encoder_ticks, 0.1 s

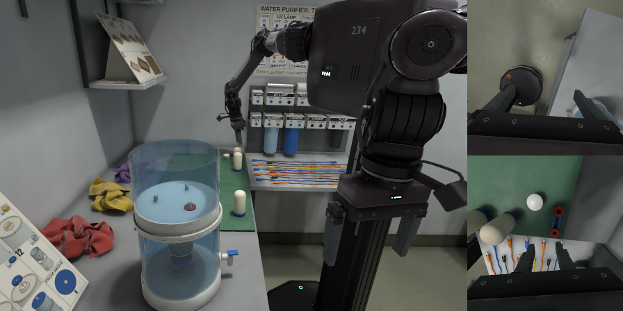R joints 77 108 -141 67 -40 23 -105, -9 -697 867, -17 6 -98, -31 -95 -1, 38. L joints 124 66 -135 123 -72 4 -148, 383 297 1048, 0 0 -100, 94 -33 0, 110. Torso joints 855. Base. Camera 726 469 1322, -48 -80 -36, -86 50 3
2920,3275,440,2807,1597,2310,854,38,3459,2799,512,3442,1233,2097,368,110,855,0,0,2048

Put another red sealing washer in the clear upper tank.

2822,3198,373,2781,1774,2373,985,38,3451,2798,509,3439,1240,2092,366,110,860,0,0,2048
